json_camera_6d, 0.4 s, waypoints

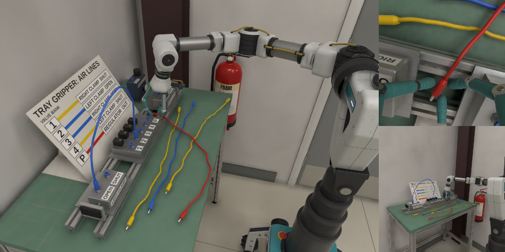R -144 -49 1196, -21 71 67, -51 51 -70, 21, tips 0 -18 199, 12 9 199, -15 8 199. Camera 740, 1 -78 -62
{"arm": {"position": [-0.144, -0.049, 1.196], "rotation": [0.835, 0.485, -0.259, -0.510, 0.506, -0.696], "gripper": 0.021, "thumb": [0.000, -0.018, 0.199], "index": [0.012, 0.009, 0.199], "middle": [-0.015, 0.008, 0.199]}}

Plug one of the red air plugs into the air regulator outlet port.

{"arm": {"position": [-0.144, -0.047, 1.197], "rotation": [0.836, 0.484, -0.259, -0.509, 0.508, -0.695], "gripper": 0.015, "thumb": [0.000, -0.013, 0.199], "index": [0.011, 0.006, 0.200], "middle": [-0.011, 0.006, 0.199]}}
